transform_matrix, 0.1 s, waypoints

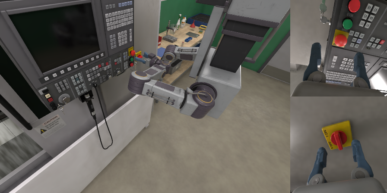R 565 -365 1199, 97 -23 0, 0 0 -100, 54. L 443 -51 1413, 97 -23 0, 23 97 0, 72. Base. Camera 96 653 1852, 27 -64 -71, -89 -45 6
right matrix: -0.226 0.003 0.974 0.565 -0.974 -0.002 -0.226 -0.365 0.001 -1.000 0.004 1.199; gripper: 0.054
left matrix: 0.000 0.227 0.974 0.443 0.002 0.974 -0.227 -0.051 -1.000 0.002 -0.001 1.413; gripper: 0.072
base: 0.000 0.000 0.000

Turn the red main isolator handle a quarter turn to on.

right matrix: -0.232 -0.006 0.973 0.591 -0.973 0.006 -0.232 -0.368 -0.005 -1.000 -0.007 1.200; gripper: 0.034
left matrix: -0.004 0.226 0.974 0.443 0.000 0.974 -0.226 -0.051 -1.000 -0.001 -0.004 1.413
